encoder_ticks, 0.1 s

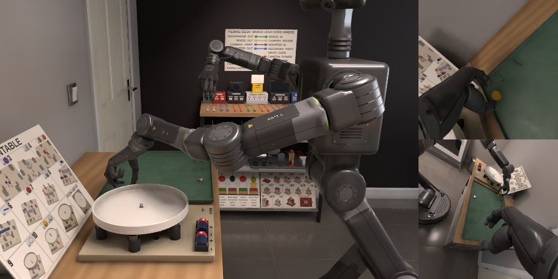R joints 60 86 -42 80 -59 97 109, 359 -503 263, 0 0 -100, 32 95 0, 36, tips 15 21 124, 24 72 125, 6 72 125, -10 40 66, -21 39 60. L joints 68 3 -71 55 36 -63 46, 637 -20 59, 0 -1 -100, -99 14 0, 42, tips 15 -19 125, 24 -76 125, 6 -76 125, -10 -40 66, -21 -39 59. Torso joints 359. Base. Camera 356 1051 524, 1 -96 -28, -100 -1 1
2729,3021,1572,2960,1378,3149,3288,36,15,21,124,24,72,125,6,72,125,-10,40,66,-21,39,60,2820,2087,1245,2674,2462,1332,2569,42,15,-19,125,24,-76,125,6,-76,125,-10,-40,66,-21,-39,59,359,0,0,2048

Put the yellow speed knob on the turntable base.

2728,3024,1572,2949,1375,3154,3282,36,16,21,124,24,72,125,6,72,125,-10,41,65,-21,39,59,2813,2085,1243,2666,2457,1343,2569,42,15,-19,125,24,-76,125,6,-76,125,-10,-40,65,-21,-39,59,359,0,0,2048
